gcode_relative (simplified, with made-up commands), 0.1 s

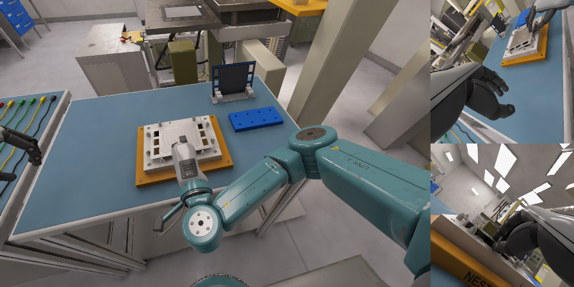R 470 -2 65, 78 2 -63, 63 0 78, 1, tips 15 37 125, 24 52 125, 6 54 124. L 450 320 136, 3 -3 -100, -70 71 -4, 29, tips 15 -25 124, 23 -69 125, 6 -69 126. Base. Head -14 50. Camera 164 -19 445, 63 -16 -76, -24 -97 0

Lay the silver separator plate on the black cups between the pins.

T1 G91 G1 X0.9 Y-0.3 Z0.4 A0.0 B0.0 C0.0 S2.4
T2 G91 G1 X0.0 Y0.0 Z0.0 A0.0 B0.0 C0.0 S29.3
